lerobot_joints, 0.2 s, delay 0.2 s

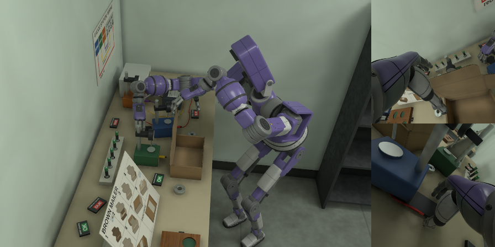R joints 88 54 -37 64 96 -86 -64, 571 -370 23, 1 0 -100, 43 90 0, 64, tips 15 8 124, 21 86 125, 4 86 125, -12 87 122. L joints 141 17 -64 93 74 -96 52, 518 -41 344, 11 -2 -99, -92 37 -11, 96, tips 15 12 123, 21 -106 124, 4 -106 125, -13 -107 122. Torso joints 358. Base. Camera 1359 1160 1425, -45 -64 -62, -84 54 5
{"right_j1.pos": 87.7, "right_j2.pos": 54.3, "right_j3.pos": -37.3, "right_j4.pos": 64.4, "right_j5.pos": 95.5, "right_j6.pos": -85.7, "right_j7.pos": -63.9, "right_grip.pos": 66, "right_thumb_x.pos": 14.9, "right_thumb_y.pos": 7.5, "right_thumb_z.pos": 124.4, "right_index_x.pos": 21.0, "right_index_y.pos": 86.2, "right_index_z.pos": 125.5, "right_middle_x.pos": 4.0, "right_middle_y.pos": 86.4, "right_middle_z.pos": 125.3, "right_ring_x.pos": -12.5, "right_ring_y.pos": 86.8, "right_ring_z.pos": 121.5, "left_j1.pos": 141.2, "left_j2.pos": 17.1, "left_j3.pos": -63.9, "left_j4.pos": 92.6, "left_j5.pos": 74.4, "left_j6.pos": -96.2, "left_j7.pos": 51.6, "left_grip.pos": 100, "left_thumb_x.pos": 15.0, "left_thumb_y.pos": 12.0, "left_thumb_z.pos": 123.1, "left_index_x.pos": 21.1, "left_index_y.pos": -105.7, "left_index_z.pos": 124.2, "left_middle_x.pos": 4.0, "left_middle_y.pos": -106.3, "left_middle_z.pos": 125.3, "left_ring_x.pos": -12.5, "left_ring_y.pos": -106.9, "left_ring_z.pos": 121.5, "t1.pos": 357.8, "forward.pos": 0.0, "left.pos": 0.0, "turn_left.pos": 0.0}

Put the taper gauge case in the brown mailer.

{"right_j1.pos": 86.8, "right_j2.pos": 54.3, "right_j3.pos": -37.2, "right_j4.pos": 64.5, "right_j5.pos": 95.4, "right_j6.pos": -84.9, "right_j7.pos": -64.3, "right_grip.pos": 65, "right_thumb_x.pos": 14.9, "right_thumb_y.pos": 8.6, "right_thumb_z.pos": 124.4, "right_index_x.pos": 21.0, "right_index_y.pos": 85.1, "right_index_z.pos": 125.5, "right_middle_x.pos": 4.0, "right_middle_y.pos": 84.8, "right_middle_z.pos": 125.2, "right_ring_x.pos": -12.5, "right_ring_y.pos": 85.2, "right_ring_z.pos": 121.5, "left_j1.pos": 141.2, "left_j2.pos": 17.1, "left_j3.pos": -63.9, "left_j4.pos": 92.6, "left_j5.pos": 74.4, "left_j6.pos": -96.2, "left_j7.pos": 51.6, "left_grip.pos": 100, "left_thumb_x.pos": 15.0, "left_thumb_y.pos": 12.0, "left_thumb_z.pos": 123.1, "left_index_x.pos": 21.1, "left_index_y.pos": -105.7, "left_index_z.pos": 124.2, "left_middle_x.pos": 4.0, "left_middle_y.pos": -106.2, "left_middle_z.pos": 125.3, "left_ring_x.pos": -12.5, "left_ring_y.pos": -106.9, "left_ring_z.pos": 121.5, "t1.pos": 357.8, "forward.pos": 0.2, "left.pos": -0.1, "turn_left.pos": 0.0}
